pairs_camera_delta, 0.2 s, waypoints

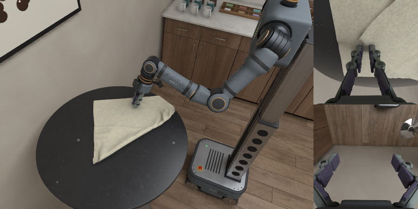R 345 -661 1322, -5 68 73, -38 66 -65, 106. L -105 -6 1106, -36 72 59, 35 69 -63, 14. Camera 1908, 5 -68 -73

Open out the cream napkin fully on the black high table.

R: position x=+0 y=+0 z=-1 rotation rx=+0.0 ry=+0.0 rz=+0.0 grip=+1 | L: position x=+2 y=+2 z=-1 rotation rx=-0.3 ry=-0.1 rz=+0.0 grip=-3
